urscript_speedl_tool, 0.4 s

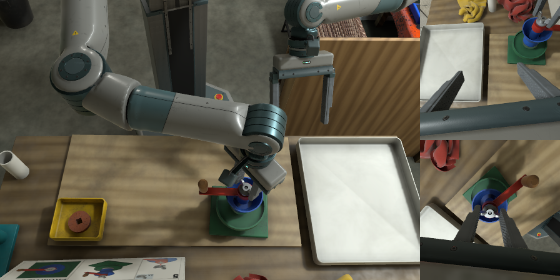R 101 751 299, 0 100 0, -63 0 78, 41. L 241 724 463, 9 81 -59, -99 0 -15, 116. Base. Camera 958, 2 87 49, 100 -2 0

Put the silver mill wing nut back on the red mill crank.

speedl(in_tool([-0.002, -0.002, 0.000, 0.00, 0.00, 0.00]), a=5) # right
rq_move(146) # right
speedl(in_tool([0.000, 0.000, 0.000, 0.00, 0.00, 0.00]), a=5) # left
rq_move(25) # left
set_base([0.000, 0.000, 0.000])
